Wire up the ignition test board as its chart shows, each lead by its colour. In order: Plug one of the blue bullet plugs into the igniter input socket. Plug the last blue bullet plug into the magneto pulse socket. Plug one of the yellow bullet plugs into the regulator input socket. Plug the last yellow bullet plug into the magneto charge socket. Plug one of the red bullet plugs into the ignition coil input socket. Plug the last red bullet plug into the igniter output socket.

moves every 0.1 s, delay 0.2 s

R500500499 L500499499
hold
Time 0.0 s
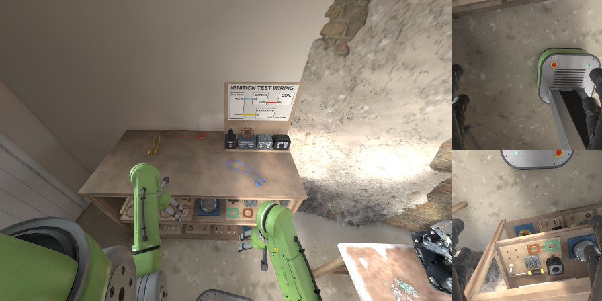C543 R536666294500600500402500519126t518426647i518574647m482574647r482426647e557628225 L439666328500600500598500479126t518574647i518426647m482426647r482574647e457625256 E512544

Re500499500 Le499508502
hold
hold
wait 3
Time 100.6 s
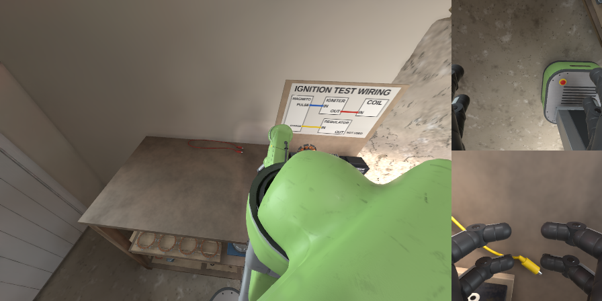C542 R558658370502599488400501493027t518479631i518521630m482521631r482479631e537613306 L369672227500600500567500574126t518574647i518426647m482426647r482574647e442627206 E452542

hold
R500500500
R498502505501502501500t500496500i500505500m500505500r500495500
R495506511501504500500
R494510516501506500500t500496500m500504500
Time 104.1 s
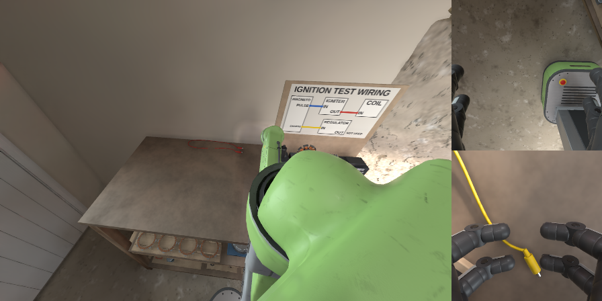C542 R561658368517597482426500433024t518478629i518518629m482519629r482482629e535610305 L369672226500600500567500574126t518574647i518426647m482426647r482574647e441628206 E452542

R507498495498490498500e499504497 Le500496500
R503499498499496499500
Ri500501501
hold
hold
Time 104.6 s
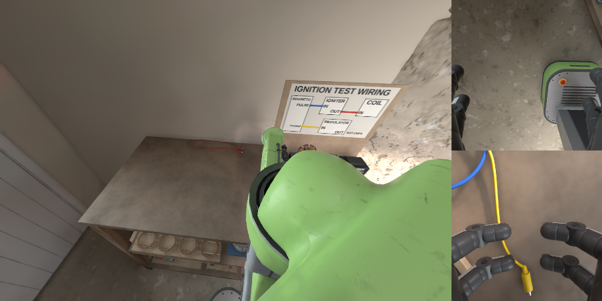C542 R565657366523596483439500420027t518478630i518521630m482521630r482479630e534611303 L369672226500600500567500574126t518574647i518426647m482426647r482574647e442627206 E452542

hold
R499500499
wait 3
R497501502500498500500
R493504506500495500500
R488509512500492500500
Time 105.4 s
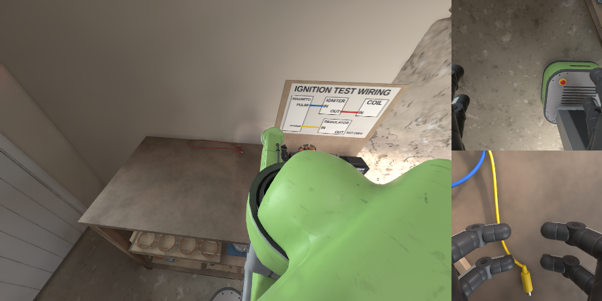C542 R564658366523596482439500420027t518478630i518521631m482521630r482479630e534612303 L369672227500600500567500574126t518574647i518426647m482426647r482574647e442627206 E452542

R485513515500490500500
R487516513501491500500
R492515508501494500500t500503500i500498500m500498500r500502500
R495512503i500497499m500498499r500502499
R498509501501499501500t500505498i500493497m500493497r500507497
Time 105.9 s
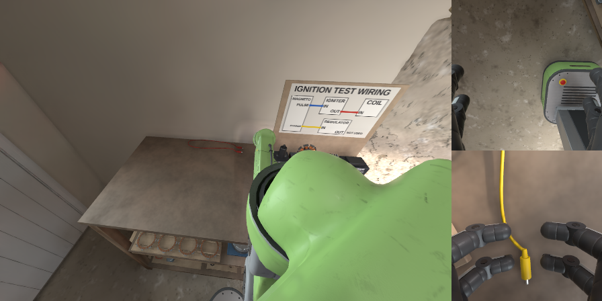C542 R558664373526596486451500413027t518478630i518521631m482521630r482479630e532616306 L369672226500600500567500574126t518574647i518426647m482426647r482574647e442627206 E452542

R499506500502499503500t500504500i500496500m500496500r500504500
R501504499503500506500i500496501m500497502r500503502
R501503498504500508500i500497502m500498503r500502503
R501503498504500507500t500502501i500496501m500497502r500503502
R500504499503500504500t500503500i500495500m500496501r500504501
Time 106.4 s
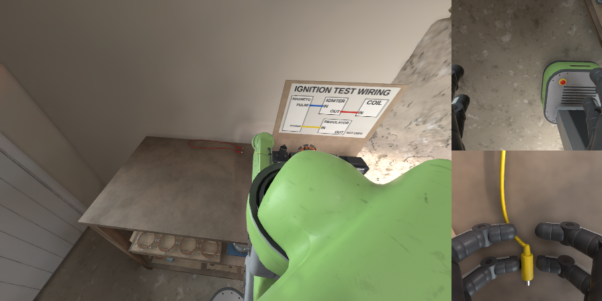C542 R557667374521597489453500412015t518484630i518515630m482516629r482485629e533618305 L369672227500600500567500574126t518574647i518426647m482426647r482574647e442627206 E452542

R500503499501500502500t500504500i500495500m500496501r500504501
Rt500504500i500495500m500501501r500501501
Rt500504500i500495500r500499501
Rt500504500i500495499
R501503498500500501500t500504500i500496500
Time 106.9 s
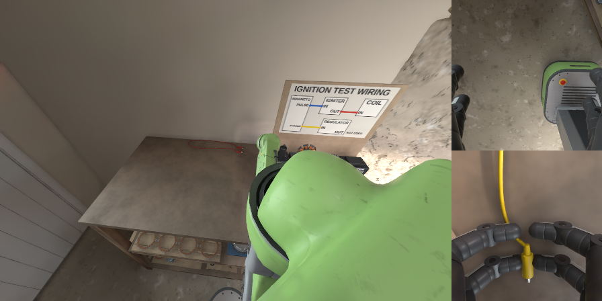C542 R557667374515599493453501412005t518488630i518509631m482513630r482488630e534619304 L369672227500600500567500574126t518574647i518426647m482426647r482574647e442627206 E452542

Rt500504500
R500502498t500504500
Rt500502498i500495497m500497499r500503499
R501502499500500501500t500506495i500488492m500490495r500511495
Rt500511491i500480485m500482490r500518489
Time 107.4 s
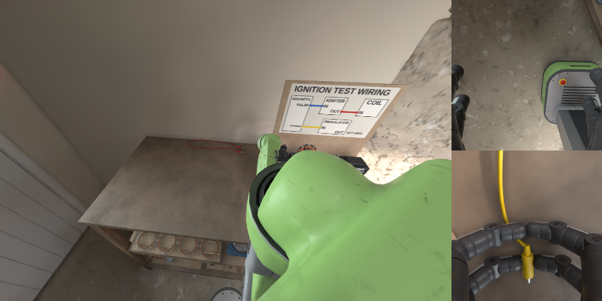C542 R557667374514599493453501412000t518493631i518506632m482513629r482487630e534619304 L369672227500600500567500574126t518574647i518426647m482426647r482574647e442627206 E452542

Rt500514489i500478482m500479486r500521486
R500501498
R500500498t500513490m500480487r500520487
R500498498
R500495498
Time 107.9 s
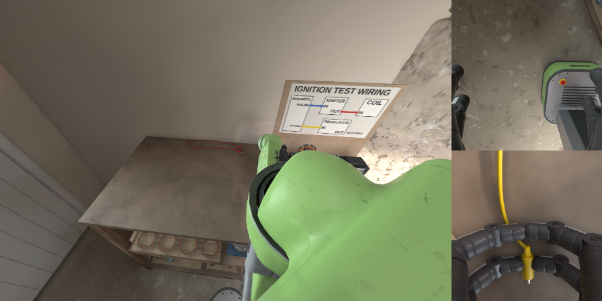C542 R557668374513599494453500412000t518494629i518504630m482511628r482490628e534620303 L369672227500600500567500574126t518574647i518426647m482426647r482574647e442627206 E452542

R500489499
R500485499
R500483499
R500484499500500501500
R501487499
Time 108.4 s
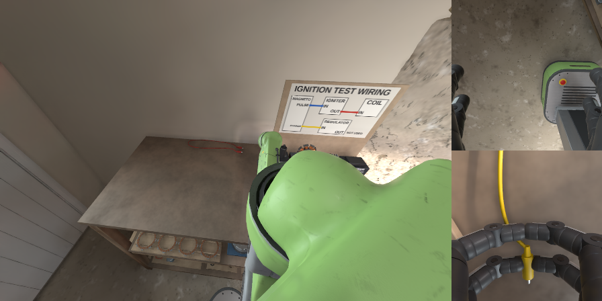C542 R557663374513599494453501412000t518494629i518504630m482511628r482490628e534618303 L369672226500600500567500574126t518574647i518426647m482426647r482574647e442627206 E452542

R501492499
R501496499
hold
hold
R505495498
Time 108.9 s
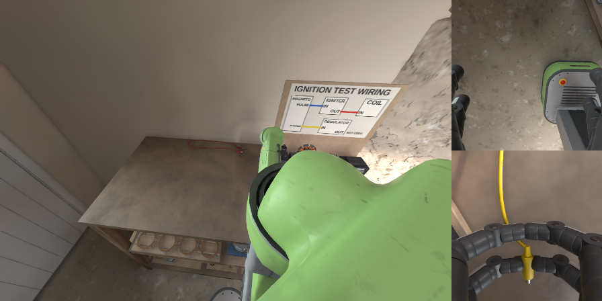C542 R557659374512599494453500412000t518494629i518504630m482511628r482490628e534614304 L369672226500600500567500574126t518574647i518426647m482426647r482574647e442627206 E452542

R512490496
R521484489500502500500
R529481481500507500500
R535485477500520500500e510495494
R540494476500532500500
R547499482500540500500
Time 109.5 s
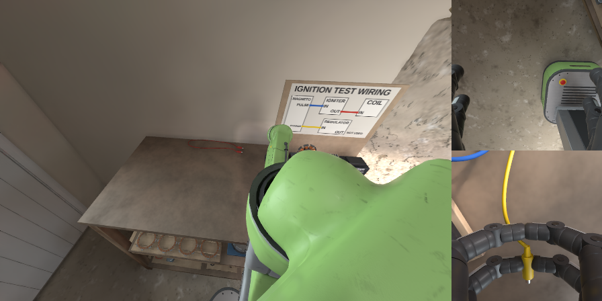C542 R567652368512599493447500415000t518494629i518504630m482511628r482490628e537611302 L369672226500600500567500574126t518574647i518426647m482426647r482574647e442627206 E452542

R553500488500542500500
R557501493500542500500e530493516
R558503495500541499500e533489517
R554505500500538499500e534487518
R547508506500533499500e533491520
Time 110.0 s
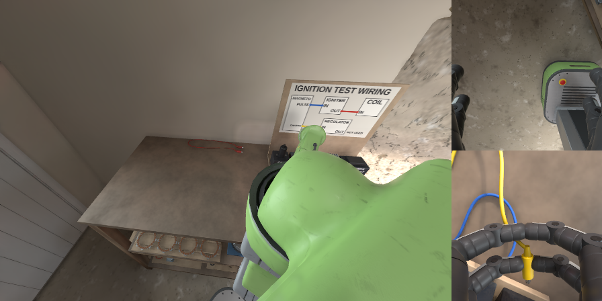C542 R592652361503599487404500471000t518494629i518504630m482511628r482490628e551608308 L369672227500600500567500574126t518574647i518426647m482426647r482574647e441627206 E452542

R530511516501520499500
R513514523501508499500
R503510523
R500505517
R499500509
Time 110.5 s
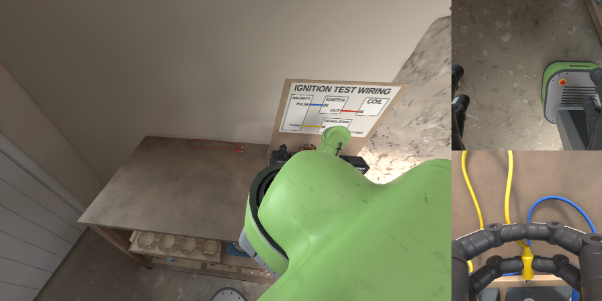C542 R608657368498599486401499511000t518494629i518504630m482511628r482490628e562606318 L369671227500600500567500574126t518574647i518426647m482426647r482574647e441626206 E452542

hold
hold
hold
hold
R500500502
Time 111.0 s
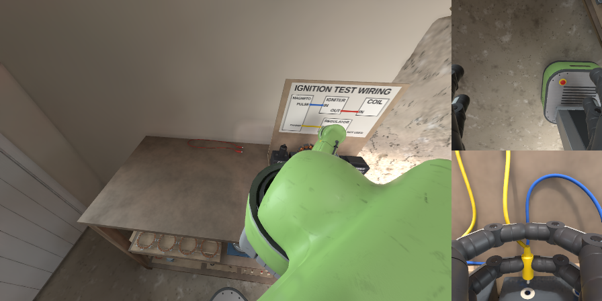C542 R608658372499599486401500510000t518494629i518504630m482511628r482490628e563606320 L369671226500600500567500574126t518574647i518426647m482426647r482574647e441626206 E452542

R501499504501500500500
R501498506
R501498507
R501499506
R500499505
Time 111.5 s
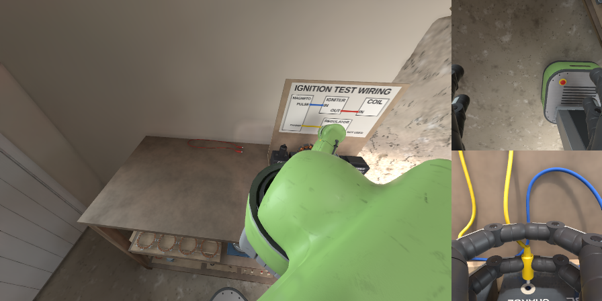C542 R609658374499599487401500510000t518494629i518504630m482511628r482490628e564606321 L369671226500600500567500574126t518574647i518426647m482426647r482574647e441626206 E452542

hold
hold
hold
R500500501502499500500
R501500503503498499500
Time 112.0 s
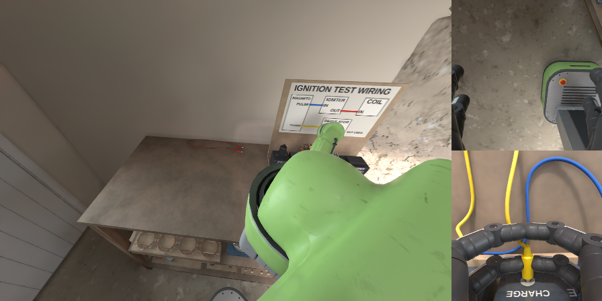C542 R609658376499599487401500510000t518494629i518504630m482511628r482490628e564605323 L369671227500600500567500574126t518574647i518426647m482426647r482574647e441626206 E452542

R500500505503498499500
R500498507
R500498507
R501499508
Rt500514490i500478483m500479487r500521487
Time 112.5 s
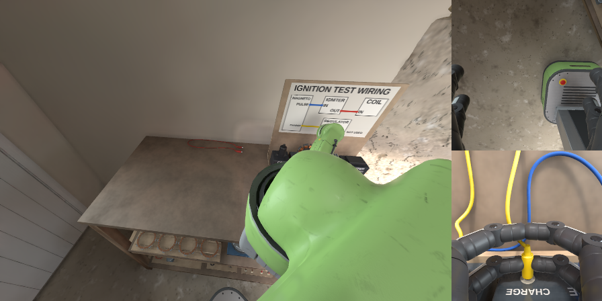C542 R609658378500600490400501509000t518494629i518504630m482511628r482490628e564607323 L369671227500600500567500574126t518574647i518426647m482426647r482574647e441627207 E452542

hold
R500499501
R499499499
R499499499
Rr500521486
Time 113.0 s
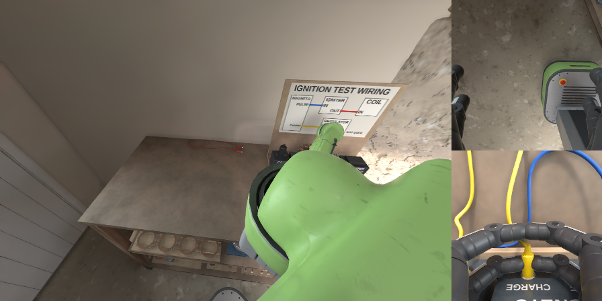C542 R610658379500600491400501508000t518494630i518504630m482511629r482490629e564606324 L369671227500600500567500574126t518574647i518426647m482426647r482574647e441627207 E452542

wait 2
Rt500512491i500481485m500481488r500519488
Rt500502497i500494494m500491495r500509495
Rt500492500i500509499m500503500r500496500
Rt500488502i500515501m500507502r500492502
Rt500490502m500508502r500491502
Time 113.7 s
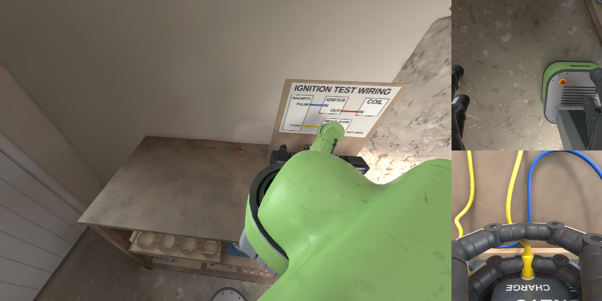C542 R609658378500600491400501508000t518493629i518504629m482511629r482489629e564606323 L369671227500600500567500574126t518574647i518426647m482426647r482574647e441626206 E452542

R500500499t500494501
Rm500503501r500497501
Rr500500499
Rt500499500m500499499r500501499
hold
hold
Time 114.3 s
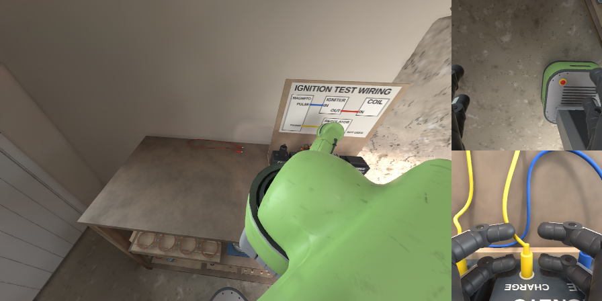C542 R609658378500600490400501508021t518482630i518518630m482519631r482481631e564606322 L369671226500600500567500574126t518574647i518426647m482426647r482574647e441626206 E452542

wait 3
R500497497
R499491494
R498484488t500497500i500503500m500503500r500498500
R497479479
R488480477499505501500
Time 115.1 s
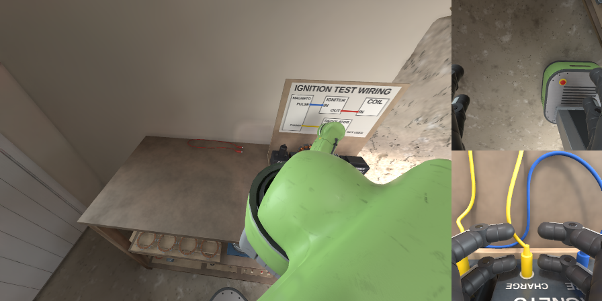C542 R609656376500600491400501508021t518481630i518518630m482518630r482481630e563606322 L369671226500600500567500574126t518574647i518426647m482426647r482574647e441626206 E452542

R473485482499512501500e483490484 Le500501500
R460492491498518501500
R452497499498521501500
R448501505498522501500
R448501507498522501500
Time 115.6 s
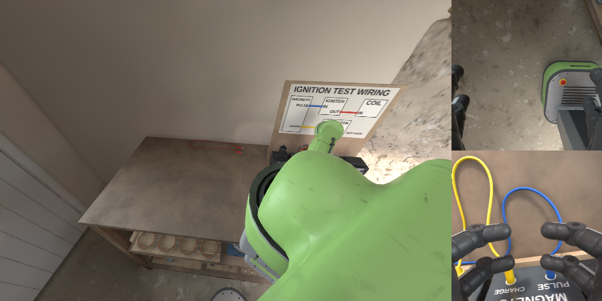C542 R597650369498599490404501526027t518478630i518521630m482521630r482479630e556604314 L369673227500600500567500574126t518574647i518426647m482426647r482574647e441628206 E452542

R449501506499522501500
R449501505499523502500
R450502504499522502500e481499493 Le500501500
R453501504499521502500
R461500503499517502500
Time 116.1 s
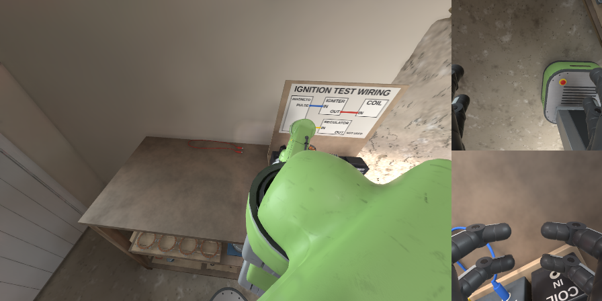C542 R570651372493599490421501562027t518478630i518521630m482521630r482479630e545608310 L369673226500600500567500574126t518574647i518426647m482426647r482574647e441628206 E452542

R473500502499512501500
R485500502500506501500
R494500500500503501500
R499499499
hold
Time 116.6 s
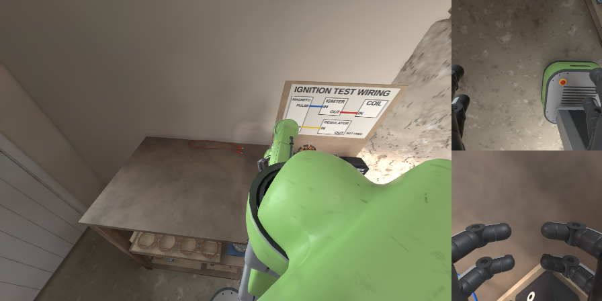C542 R555652374490599491437501578027t518478630i518521630m482521630r482479630e539609308 L369673226500600500567500574126t518574647i518426647m482426647r482574647e442629206 E452542

hold
hold
B500500501
B498498509
B496494524
B493489542
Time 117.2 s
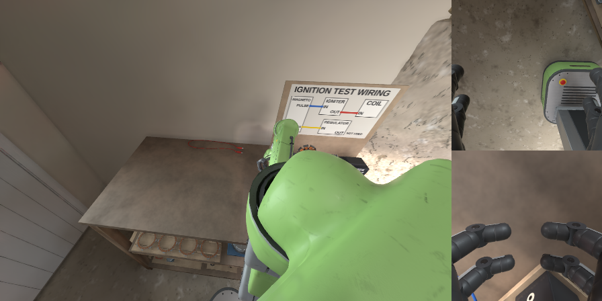C542 R555651374489599491437501578027t518478630i518521630m482521630r482479630e539609309 L369673226500600500567500574126t518574647i518426647m482426647r482574647e441628206 E452542

B491486556
B489483565
B488482569
B488482569
B490485562
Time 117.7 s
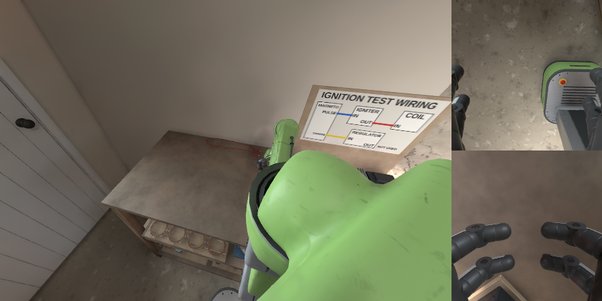C542 R555651374489599491437500578027t518478630i518521630m482521630r482479630e540609308 L369673226500600500567500574126t518574647i518426647m482426647r482574647e440628208 E452542

B492487552
B494491537
B496495519
hold
hold
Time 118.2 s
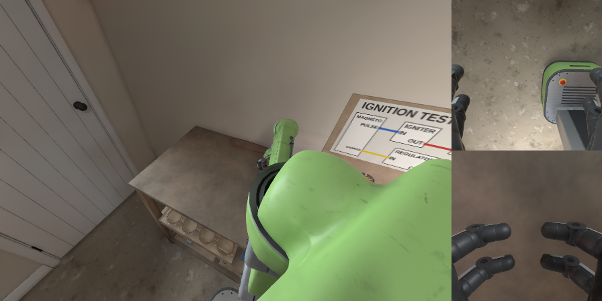C542 R555652374490599491437501578027t518478630i518521630m482521630r482479630e539609308 L369673226500600500567500574126t518574647i518426647m482426647r482574647e441629206 E452542

hold
hold
hold
R502500504500504501500
R503500511499509501500
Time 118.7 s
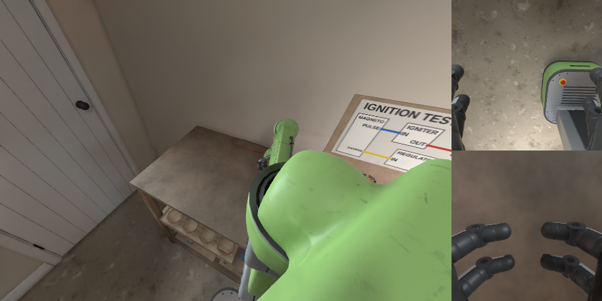C542 R555651374490599491437501578027t518478630i518521630m482521630r482479630e539609309 L369673227500600500567500574126t518574647i518426647m482426647r482574647e442628206 E452542

R506500522499518502500e508496520
R508501532499527503500e512496527 Le500499500
R510502540500534504500
R512502544500538504500
R513502546501540504500
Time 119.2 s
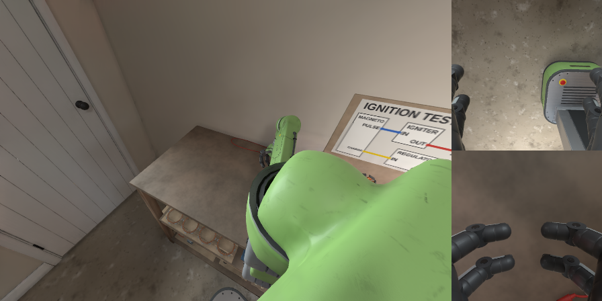C542 R557652384483598492463501593027t518478630i518521630m482521630r482479630e543607317 L369672227500600500567500574126t518574647i518426647m482426647r482574647e442628206 E452542

R512502546502541504500
R511502546503541504500
R510501546503539504500e510497520
R510504542504533503500
R509508535504525502500
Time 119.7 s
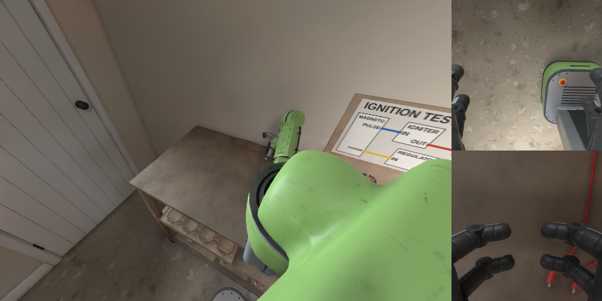C542 R562654411475597508538502592027t518478630i518521630m482521630r482479630e552611336 L369672226500600500567500574126t518574647i518426647m482426647r482574647e441628206 E452542

R508509523503515501500
R506507512
R504504504
R501501500
hold
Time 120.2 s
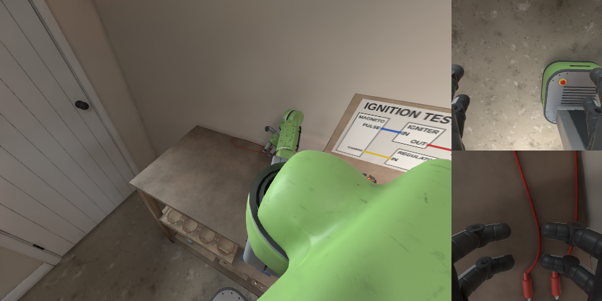C542 R566658423476596516559501581027t518478630i518521630m482521630r482479630e554607341 L369672226500600500567500574126t518574647i518426647m482426647r482574647e441628205 E452542

hold
R504501495501499500500
R508504490501498500500
R514507483500496500500
R518509480500494500500
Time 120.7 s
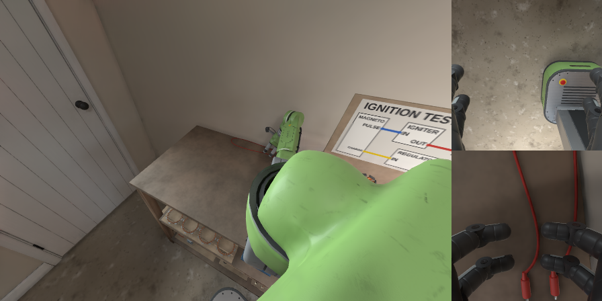C542 R567658422476596517558500581027t518478630i518521630m482521630r482479630e554608341 L369673226500600500567500574126t518574647i518426647m482426647r482574647e442628206 E452542

R517512481500495500500
R512513485500497500500t500503500i500497500m500498500r500502500
R506511489500498500500i500497499r500502499
R501508492t500506499i500494498m500494498r500506498
R498506495t500501500i500499500m500499500r500501500
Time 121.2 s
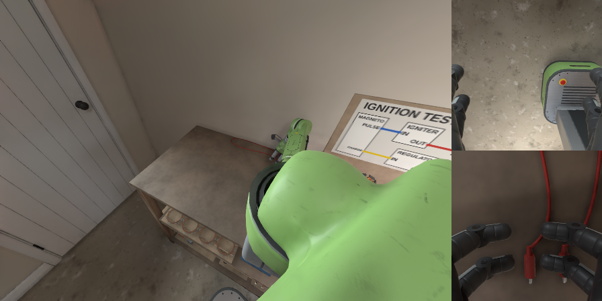C542 R574665414475596516552500585024t518480630i518520630m482521630r482480630e557613336 L369672226500600500567500574126t518574647i518426647m482426647r482574647e441628206 E452542

R498506497t500502499i500496499m500496499r500505499
R499505498498500497500t500507496i500489495m500490495r500511495
R500504499496500495500t500513493i500481489m500482490r500519489
R499501499495500493500t500514492i500480487m500480488r500519488
R499500499496500493500t500507497i500489495m500485493r500515493
